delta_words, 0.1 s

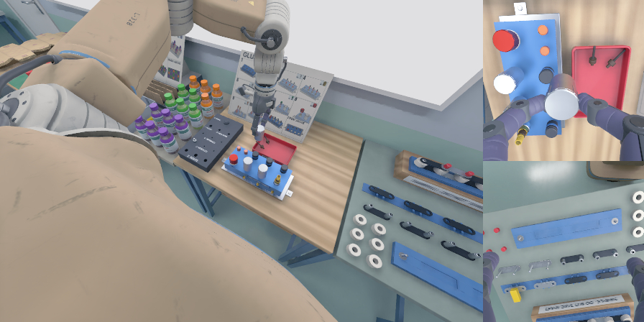R 613 306 -61, 0 100 0, -72 0 70, 126, tips 0 -74 146, 0 74 147. L 65 436 442, 0 100 -1, 52 1 85, 25, tips 0 20 145, 0 -22 146. Base. Head 44 55. Camera 581, 0 82 57, 100 0 0

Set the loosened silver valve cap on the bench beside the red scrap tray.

L left 15 away 39 tipaway 0 close 15t500466480i500550467
